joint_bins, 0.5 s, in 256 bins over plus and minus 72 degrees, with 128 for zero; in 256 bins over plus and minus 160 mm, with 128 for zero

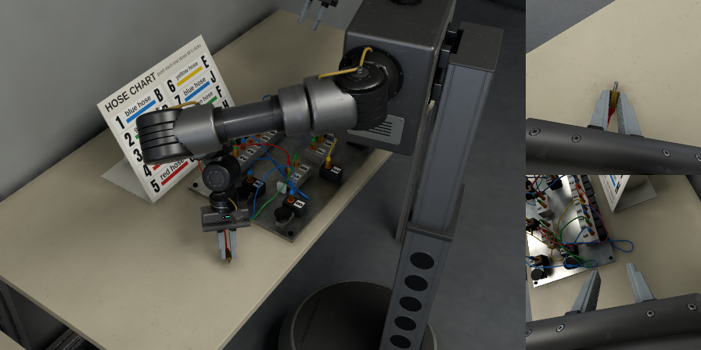R joints 104 92 -110 116 -60 22 -130, 384 -441 244, 20 54 -82, 94 -35 0, 40. L joints 82 31 -132 118 -70 -17 119, 324 332 35, -18 29 -94, 85 52 0, 13. Torso joints 874. Base. Camera -114 1291 1232, 26 -70 -67, -93 -36 1

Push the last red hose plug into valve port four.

128 128 128 128 128 128 128 94 124 141 137 130 133 138 171 1 128 128 128 128
